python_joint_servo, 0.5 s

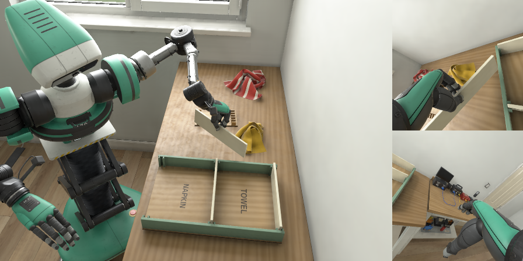R joints 116 81 -95 128 66 -42 37, 539 -205 203, 36 15 -92, 85 36 39, 96, tips 15 -12 123, 21 106 124, 4 106 125, -13 107 122, -28 104 102. L joints 30 107 -15 128 72 -99 114, 392 453 147, 0 0 -100, -14 -99 0, 1, tips 16 -38 123, 20 -56 126, 4 -52 124, -13 -48 121, -28 -51 109. Torso joints 179. Base. Camera 1125 -187 975, -61 44 -66, 58 82 0
right.servo_j([2.026, 1.412, -1.661, 2.228, 1.148, -0.742, 0.644])
right.gripper.move(0.096)
right.move_thumb(0.015, -0.012, 0.123)
right.move_index(0.021, 0.106, 0.124)
right.move_middle(0.004, 0.106, 0.125)
right.move_ring(-0.013, 0.107, 0.122)
right.move_little(-0.028, 0.104, 0.102)
left.servo_j([0.526, 1.868, -0.262, 2.238, 1.250, -1.727, 1.987])
left.gripper.move(0.001)
left.move_thumb(0.016, -0.038, 0.123)
left.move_index(0.020, -0.056, 0.126)
left.move_middle(0.004, -0.052, 0.124)
left.move_ring(-0.013, -0.048, 0.121)
left.move_little(-0.028, -0.051, 0.109)
torso.move(0.179)
base.move(0.000, 0.000, 0.000)

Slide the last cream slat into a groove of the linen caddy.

right.servo_j([2.021, 1.412, -1.665, 2.226, 1.143, -0.735, 0.645])
left.servo_j([0.030, 1.936, 0.245, 2.261, 1.265, -1.589, 1.918])
left.gripper.move(0.000)
left.move_thumb(0.018, -0.073, 0.104)
left.move_index(0.019, -0.029, 0.112)
left.move_middle(0.005, -0.042, 0.119)
left.move_ring(-0.011, -0.044, 0.119)
torso.move(0.181)
